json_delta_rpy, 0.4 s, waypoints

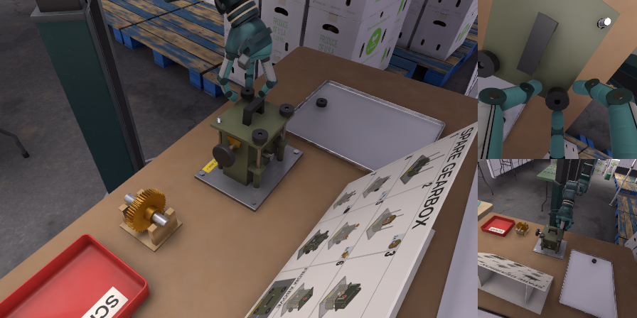R 263 -287 164, 0 0 -100, -67 74 0, 48, tips 0 -33 153, 28 16 153, -27 16 152. Base. Camera 120 -893 571, 14 69 -70, 98 -19 1

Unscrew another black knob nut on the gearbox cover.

{"arm": {"position": {"x": -0.4, "y": 0.6, "z": 0.0}, "grip": 0.30, "thumb": {"thumb_x": 0.0, "thumb_y": 4.0, "thumb_z": 0.0}, "index": {"index_x": -3.0, "index_y": -2.0, "index_z": 0.0}, "middle": {"middle_x": 2.0, "middle_y": -1.0, "middle_z": 1.0}}}
